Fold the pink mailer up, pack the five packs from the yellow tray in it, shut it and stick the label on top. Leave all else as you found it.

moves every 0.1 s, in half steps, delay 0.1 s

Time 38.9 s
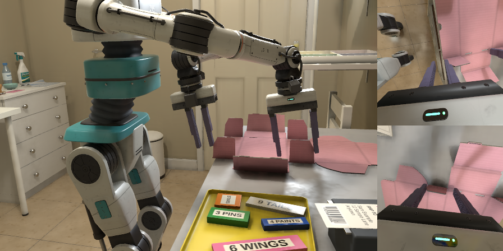C515 R575583472517598495405518525089e502499435 L511581489522598496594478474029e531507560

R465492511502498510500e495488487 L533486495499498493500
R462490512504498515500e502492496 L537486496498498490500
R460490511505500518500 L539488495497498488500
R460490511503500519500 L544488495496498483500
R460496511503498519500 L548492495497498481500e505480498
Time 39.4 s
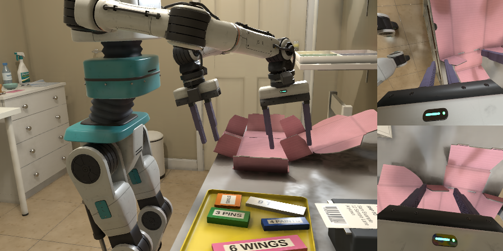C515 R570578473515599496404515525090e501496432 L516577488527596494593473475029e532504560

R463500510504498517500 L548498495496498479500
R466504507504500515500 L548502495495498476500
R473510508503500514500 L546508494495498476500
R478512506 L545510496497500477500
R482514507 L541512496497500477500
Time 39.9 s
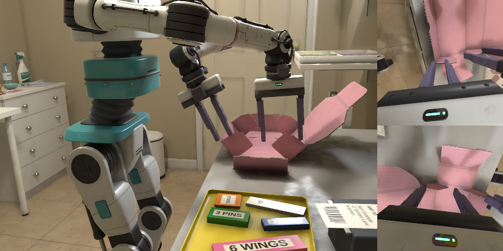C515 R564574475508600498404509525089e501494431 L526574486546588488585453478030e532501559

R485516504 L548516495496498479500
L551522494495498481500
L547524497497498481500
L539518495497498486500
L525512498498500490500
